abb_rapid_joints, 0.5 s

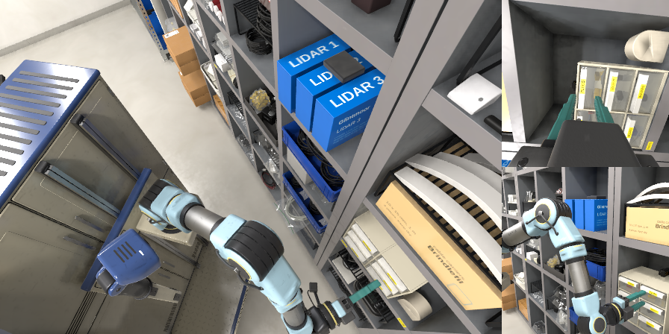R joints 105 58 -13 100 115 91 -65, 111 -788 1022, 71 -70 0, 0 0 -100, 34. Torso joints 729. Camera -53 -576 1927, 44 24 -87, 29 -95 -12
MoveAbsJ [105.0,57.8,-12.8,100.1,115.1,90.6,-64.9], vmax, fine, tool0;
g_MoveTo 33.6;
Set_torso [729.4];

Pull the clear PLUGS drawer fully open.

MoveAbsJ [104.5,57.6,-12.4,100.1,116.0,89.7,-65.0], vmax, fine, tool0;
